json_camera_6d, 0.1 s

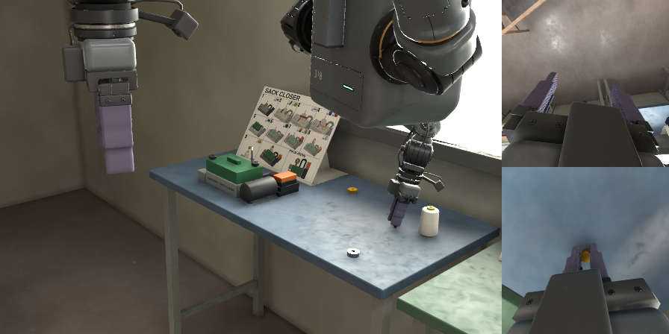R 418 152 1680, -23 92 31, -6 -33 94, 18. L -153 -22 650, -1 94 33, -31 -32 90, 94. Base. Camera 1550, 1 -94 -33
{"right": {"position": [0.418, 0.152, 1.680], "rotation": [-0.972, -0.197, -0.127, -0.056, -0.333, 0.941], "gripper": 0.018}, "left": {"position": [-0.153, -0.022, 0.650], "rotation": [-0.952, 0.098, -0.291, -0.307, -0.319, 0.897], "gripper": 0.094}, "base": [0.000, 0.000, 0.000]}

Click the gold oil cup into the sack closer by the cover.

{"right": {"position": [0.417, 0.132, 1.672], "rotation": [-0.972, -0.197, -0.128, -0.056, -0.333, 0.941], "gripper": 0.000}, "left": {"position": [-0.153, -0.023, 0.650], "rotation": [-0.952, 0.098, -0.291, -0.307, -0.319, 0.897], "gripper": 0.094}, "base": [0.000, 0.000, 0.000]}
